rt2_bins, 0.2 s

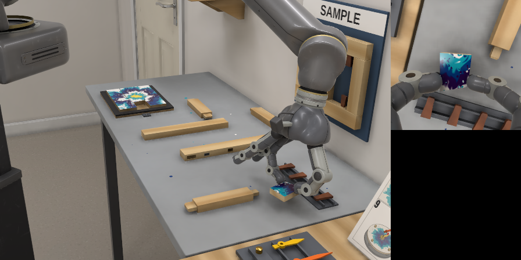R 249 -558 863, -21 10 -97, 40 92 0, 31, tips 0 -30 159, 30 125 157, 0 24 161, -30 126 155. Base. Camera -577 -792 1355, 80 44 -40, 48 -88 0

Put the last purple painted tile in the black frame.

0 142 153 143 116 117 139 229 128 128 128 128 128 128 128 128 128 128 128 128 128 128 128
